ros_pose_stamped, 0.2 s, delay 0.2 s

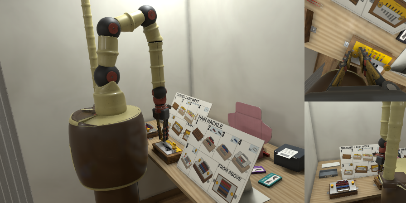R 316 120 85, 0 0 -100, 64 -76 0, 24. Base. Camera 31 -1217 662, 17 95 -25, 98 -20 -9
pose: {position: {x: 0.3159, y: 0.1202, z: 0.0849}, orientation: {x: -0.939, y: -0.343, z: -0.001, w: 0.001}}
gripper: {position: 0.0242}
base: {forward: 0.0000, left: 0.0000, turn_left: 0.000}

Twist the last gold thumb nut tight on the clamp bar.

pose: {position: {x: 0.3135, y: 0.1192, z: 0.0848}, orientation: {x: -0.788, y: -0.615, z: -0.001, w: 0.000}}
gripper: {position: 0.0388}
base: {forward: 0.0000, left: -0.0001, turn_left: 0.000}
